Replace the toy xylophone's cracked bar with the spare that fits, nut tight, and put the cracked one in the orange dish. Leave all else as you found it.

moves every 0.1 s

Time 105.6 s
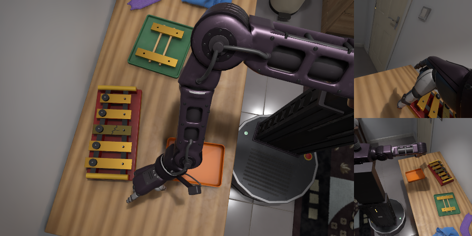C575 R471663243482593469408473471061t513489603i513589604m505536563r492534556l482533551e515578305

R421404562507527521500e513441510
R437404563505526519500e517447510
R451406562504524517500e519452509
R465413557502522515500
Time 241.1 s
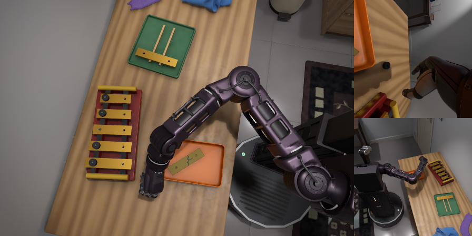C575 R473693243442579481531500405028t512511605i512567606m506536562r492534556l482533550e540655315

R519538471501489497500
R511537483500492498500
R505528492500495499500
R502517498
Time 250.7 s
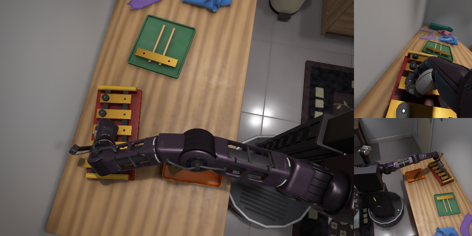C575 R428699291452587514526499597011t512523604i512555606m506538552r491536547l482535543e509646267

R501500499499495501500t502506499i501491498
R500500499499488500500t499500500i500500501
R500499500499473497500t500498500i500502500e512473516
R499499502499459494500t500496500i500504500
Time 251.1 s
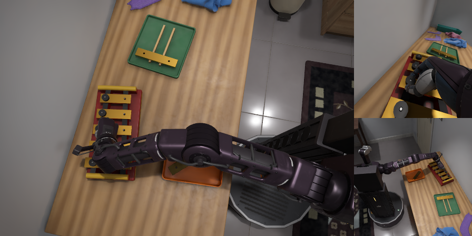C575 R428699291451587508515499599012t512522604i512557607m506538552r491536547l482535543e512640271

R500498504501451490500t500495500i500502499
R500498504503448487500t500498500
R498498502508448485500i500502499m500499503r500500501l500499501
R497498500512450484500i501501499m500499506r500498505l500498505
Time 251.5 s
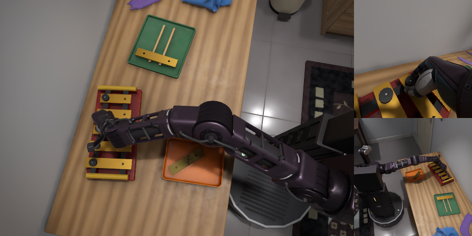C575 R428699291472594481444500583017t512519604i512560606m506537553r491536547l482535543e518636283

R497499497517450484500i501500500m500498506r500499503l500499504
R497499496522448485500t501500500m500500505r500498505
R499499495525446489500i500499500m499500504r500499504l500500501
R500500494527446494500l500500501
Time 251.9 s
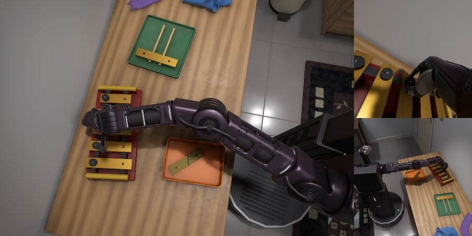C575 R427699291499600499404500527017t513519604i513560606m506536560r491534553l482534547e517645287

R502500495528445499500l500500501
R504500495527444504500m500500501r500500501l500500501
R505500497523444507500r500500501l501500501
R506500499518445510500
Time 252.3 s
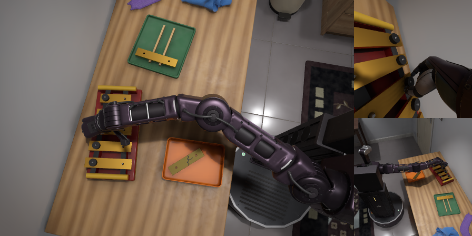C575 R427699290488595527407499462017t513519604i513560605m505536561r491534555l481534548e520648294

R505501500513447510500l501500501
R504501501508448508500
R503500499504460506500l500500501
R502499498502478503500
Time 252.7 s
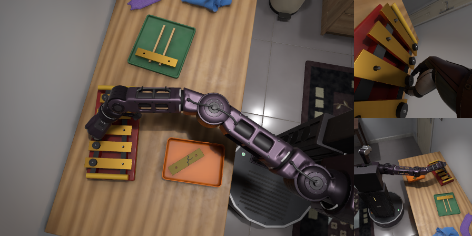C575 R428699291455587519459499409017t513519604i513560605m505536562r491534555l482533549e520660296

Rm500501501
Rl500499501
hold
R502500499500501500500t500504500i500496500
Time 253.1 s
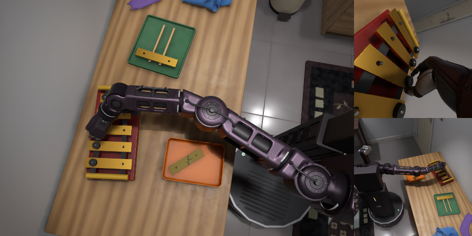C575 R428699291454587518465500406017t513519604i513560605m505537562r491534555l482533550e519660294

R502500498500502500500
R502499498500506500500t500499500i500496500
R501499497499513499500i500495500
R500499497498522497500
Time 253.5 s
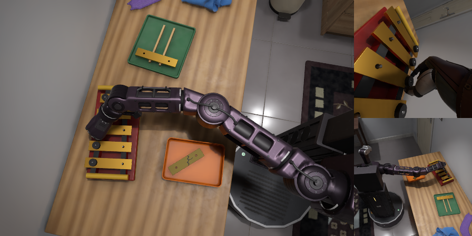C575 R428699290456587521457500410015t512518604i513556605m505537563r491534555l482533550e521659297

R499499498496534495500i500495500e503476501
R498498499493544493500t500505500i500496499m500500499
R498498499488550491500t500511498i501491497m500500497r500500498l501500498
R497498501483553491500t501516497i502486495
